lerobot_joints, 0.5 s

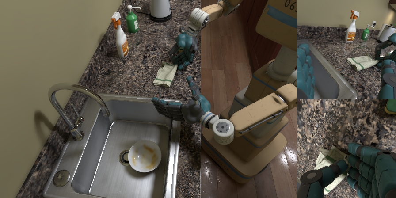R joints -15 34 127 -159 87 38, 374 -408 906, 38 -15 -91, -84 36 -41, 0, tips 0 -10 176, 43 13 183, 14 13 183, -14 13 183, -43 13 183. L joints 45 -5 32 89 -74 -1, 591 -168 992, 0 -99 -11, -97 -2 23, 156, tips 0 97 180, 43 -93 183, 14 -93 183, -14 -93 183, -43 -93 183. Torso joints 630. Camera 974 258 1650, -32 -56 -77, -81 58 -8
{"right_j1.pos": -15.2, "right_j2.pos": 34.3, "right_j3.pos": 127.2, "right_j4.pos": -159.4, "right_j5.pos": 86.5, "right_j6.pos": 38.1, "right_grip.pos": 0, "right_thumb_x.pos": 0.0, "right_thumb_y.pos": -10.3, "right_thumb_z.pos": 176.5, "right_index_x.pos": 42.7, "right_index_y.pos": 13.1, "right_index_z.pos": 182.7, "right_middle_x.pos": 14.2, "right_middle_y.pos": 13.1, "right_middle_z.pos": 182.7, "right_ring_x.pos": -14.2, "right_ring_y.pos": 13.1, "right_ring_z.pos": 182.7, "right_little_x.pos": -42.7, "right_little_y.pos": 13.0, "right_little_z.pos": 182.7, "left_j1.pos": 45.4, "left_j2.pos": -4.7, "left_j3.pos": 32.0, "left_j4.pos": 89.3, "left_j5.pos": -74.2, "left_j6.pos": -1.3, "left_grip.pos": 100, "left_thumb_x.pos": 0.0, "left_thumb_y.pos": 96.6, "left_thumb_z.pos": 180.2, "left_index_x.pos": 42.7, "left_index_y.pos": -93.4, "left_index_z.pos": 183.4, "left_middle_x.pos": 14.2, "left_middle_y.pos": -93.4, "left_middle_z.pos": 183.4, "left_ring_x.pos": -14.2, "left_ring_y.pos": -93.4, "left_ring_z.pos": 183.4, "left_little_x.pos": -42.7, "left_little_y.pos": -93.4, "left_little_z.pos": 183.4, "t1.pos": 629.6}

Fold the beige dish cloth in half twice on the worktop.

{"right_j1.pos": -9.7, "right_j2.pos": 30.6, "right_j3.pos": 124.8, "right_j4.pos": -162.3, "right_j5.pos": 97.2, "right_j6.pos": 48.8, "right_grip.pos": 0, "right_thumb_x.pos": 0.0, "right_thumb_y.pos": 0.6, "right_thumb_z.pos": 171.9, "right_index_x.pos": 42.7, "right_index_y.pos": 6.5, "right_index_z.pos": 180.3, "right_middle_x.pos": 14.2, "right_middle_y.pos": 6.5, "right_middle_z.pos": 180.3, "right_ring_x.pos": -14.2, "right_ring_y.pos": 6.5, "right_ring_z.pos": 180.3, "right_little_x.pos": -42.7, "right_little_y.pos": 6.4, "right_little_z.pos": 180.3, "left_j1.pos": 45.3, "left_j2.pos": -4.7, "left_j3.pos": 32.1, "left_j4.pos": 89.3, "left_j5.pos": -74.2, "left_j6.pos": -1.3, "left_grip.pos": 100, "left_thumb_x.pos": 0.0, "left_thumb_y.pos": 96.6, "left_thumb_z.pos": 180.2, "left_index_x.pos": 42.7, "left_index_y.pos": -93.4, "left_index_z.pos": 183.4, "left_middle_x.pos": 14.2, "left_middle_y.pos": -93.4, "left_middle_z.pos": 183.4, "left_ring_x.pos": -14.2, "left_ring_y.pos": -93.4, "left_ring_z.pos": 183.4, "left_little_x.pos": -42.7, "left_little_y.pos": -93.4, "left_little_z.pos": 183.4, "t1.pos": 629.6}
